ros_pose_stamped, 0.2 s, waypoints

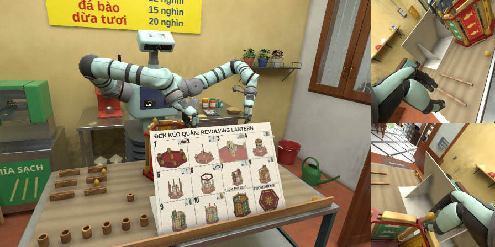R 560 -3 227, -1 14 -99, 90 42 5, 6, tips 13 26 104, 13 51 105, 6 38 53. L 410 367 192, 0 0 -100, -87 50 0, 29, tips 12 -19 104, 17 -60 106, 3 -60 105. Base. Camera 1237 -321 510, -87 38 -33, 39 92 3
right_pose: {position: {x: 0.5604, y: -0.0026, z: 0.2268}, orientation: {x: -0.534, y: -0.843, z: -0.056, w: 0.040}}
right_gripper: {position: 0.0057}
right_thumb: {thumb_x: 0.0127, thumb_y: 0.0261, thumb_z: 0.1038}
right_index: {index_x: 0.0131, index_y: 0.0509, index_z: 0.1048}
right_middle: {middle_x: 0.0057, middle_y: 0.0380, middle_z: 0.0525}
left_pose: {position: {x: 0.4097, y: 0.3667, z: 0.1923}, orientation: {x: -0.501, y: 0.865, z: -0.001, w: 0.001}}
left_gripper: {position: 0.0292}
left_thumb: {thumb_x: 0.0122, thumb_y: -0.0185, thumb_z: 0.1043}
left_index: {index_x: 0.0173, index_y: -0.0603, index_z: 0.1056}
left_middle: {middle_x: 0.0032, middle_y: -0.0603, middle_z: 0.1054}
base: {forward: 0.0000, left: 0.0000, turn_left: 0.000}

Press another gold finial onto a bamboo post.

right_pose: {position: {x: 0.5595, y: -0.0017, z: 0.2253}, orientation: {x: -0.534, y: -0.843, z: -0.053, w: 0.034}}
right_gripper: {position: 0.0000}
right_thumb: {thumb_x: 0.0138, thumb_y: 0.0341, thumb_z: 0.1016}
right_index: {index_x: 0.0145, index_y: 0.0433, index_z: 0.1024}
right_middle: {middle_x: 0.0056, middle_y: 0.0375, middle_z: 0.0532}
left_pose: {position: {x: 0.4096, y: 0.3667, z: 0.1923}, orientation: {x: -0.501, y: 0.866, z: -0.001, w: 0.000}}
left_gripper: {position: 0.0290}
left_thumb: {thumb_x: 0.0123, thumb_y: -0.0183, thumb_z: 0.1043}
left_index: {index_x: 0.0173, index_y: -0.0604, index_z: 0.1056}
left_middle: {middle_x: 0.0032, middle_y: -0.0596, middle_z: 0.1053}
base: {forward: 0.0001, left: 0.0000, turn_left: 0.000}
